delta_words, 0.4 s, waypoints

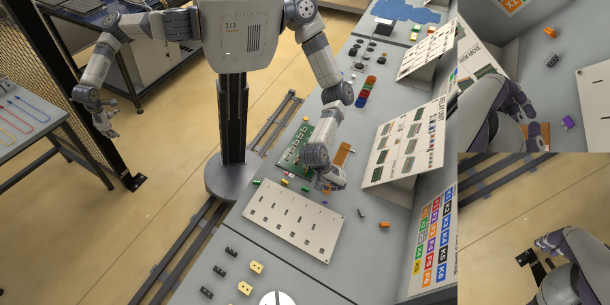R -541 808 842, 13 71 69, -13 71 -70, 96, tips 15 -12 123, 21 106 124, 4 106 125, -13 107 122, -28 104 102. L 373 843 495, 1 100 8, -99 0 15, 0, tips 18 -37 106, 18 -57 108, 6 -43 74, -10 -40 66, -22 -39 59. Base. Camera 910, -1 78 63, 100 2 0

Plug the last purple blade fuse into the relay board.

R right 0t500500500 L left 2 down 27 near 22 tipnear 4 ccw 8 tipleft 1t500500501i500500500m500500500r500500500l500500500 B500500500
